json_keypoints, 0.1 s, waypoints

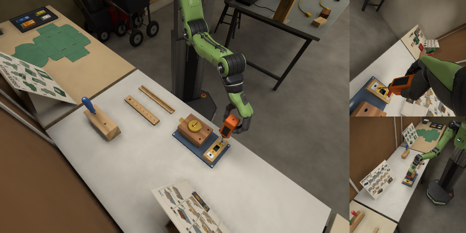R 676 -162 227, 14 -32 -94, 89 46 -3, 36, tips 15 20 124, 21 71 125, 4 72 125, -12 72 121. Base. Camera 928 -480 806, -51 18 -84, 32 95 1
{"arm": {"points": [659.0, -122.9, 338.9, 651.0, -174.6, 227.4, 700.5, -148.6, 225.8], "thumb": [14.7, 20.4, 123.9], "index": [21.3, 71.0, 125.2], "middle": [4.2, 71.7, 124.9], "ring": [-12.1, 71.9, 121.4]}, "base": [0.0, 0.0, 0.000]}

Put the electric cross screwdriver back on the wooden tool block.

{"arm": {"points": [659.1, -124.3, 339.3, 656.2, -172.2, 227.3, 693.0, -152.8, 225.9], "thumb": [20.1, 57.2, 110.9], "index": [20.5, 51.5, 119.0], "middle": [4.2, 61.8, 122.4], "ring": [-11.7, 66.0, 120.0]}, "base": [0.0, 0.0, -0.001]}
